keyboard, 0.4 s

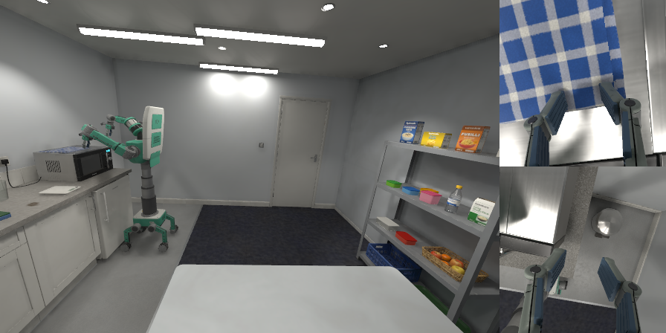R -1706 300 2259, -24 97 -2, -7 0 100, 40. L -1779 411 2005, -24 97 -2, -8 0 100, 40. Base. Camera 880, 2 25 97, 100 -6 0

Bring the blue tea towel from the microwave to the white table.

L> a1 f2 x10
